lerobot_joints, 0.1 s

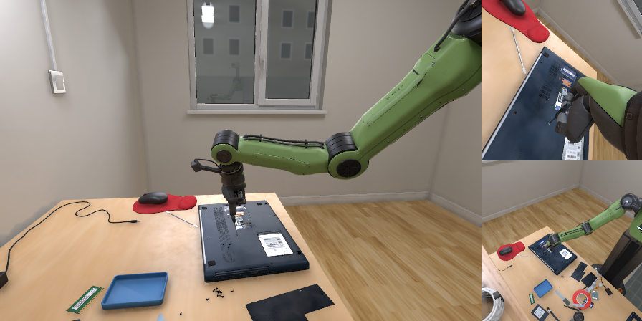R joints 25 26 71 -106 83, 481 -422 826, -12 26 -96, -17 -95 -24, 0, tips 17 36 106, 19 57 107, 6 45 63, -10 43 56. Torso joints 747. Camera 543 244 1181, -11 -96 -27, -99 11 1
{"j1.pos": 25.3, "j2.pos": 26.2, "j3.pos": 71.3, "j4.pos": -105.9, "j5.pos": 82.9, "grip.pos": 0, "thumb_x.pos": 16.9, "thumb_y.pos": 35.8, "thumb_z.pos": 106.3, "index_x.pos": 19.2, "index_y.pos": 56.7, "index_z.pos": 106.6, "middle_x.pos": 6.3, "middle_y.pos": 44.9, "middle_z.pos": 62.6, "ring_x.pos": -10.1, "ring_y.pos": 43.3, "ring_z.pos": 55.7, "t1.pos": 746.9}

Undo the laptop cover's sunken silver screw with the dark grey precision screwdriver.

{"j1.pos": 14.7, "j2.pos": 27.7, "j3.pos": 86.2, "j4.pos": -99.2, "j5.pos": 81.8, "grip.pos": 0, "thumb_x.pos": 20.5, "thumb_y.pos": 55.9, "thumb_z.pos": 94.3, "index_x.pos": 23.0, "index_y.pos": 36.9, "index_z.pos": 91.0, "middle_x.pos": 6.3, "middle_y.pos": 44.5, "middle_z.pos": 63.0, "ring_x.pos": -10.1, "ring_y.pos": 43.4, "ring_z.pos": 55.7, "t1.pos": 746.7}
